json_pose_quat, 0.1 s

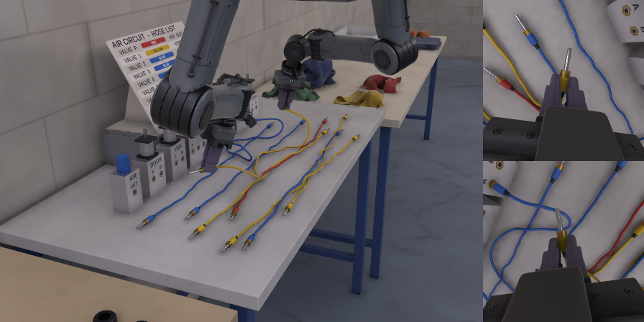R 394 -419 120, 30 -12 -95, -58 -81 -8, 12. L 303 82 99, 26 18 -95, 84 -53 13, 12. Base. Camera -523 1018 625, 56 -73 -38, -80 -60 -3
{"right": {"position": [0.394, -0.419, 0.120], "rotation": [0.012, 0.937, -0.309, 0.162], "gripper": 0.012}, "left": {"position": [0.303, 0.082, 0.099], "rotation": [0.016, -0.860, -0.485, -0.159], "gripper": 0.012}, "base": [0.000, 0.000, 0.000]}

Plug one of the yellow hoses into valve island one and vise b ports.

{"right": {"position": [0.397, -0.370, 0.123], "rotation": [-0.009, 0.956, -0.240, 0.166], "gripper": 0.000}, "left": {"position": [0.318, 0.072, 0.104], "rotation": [-0.014, -0.889, -0.426, -0.166], "gripper": 0.000}}
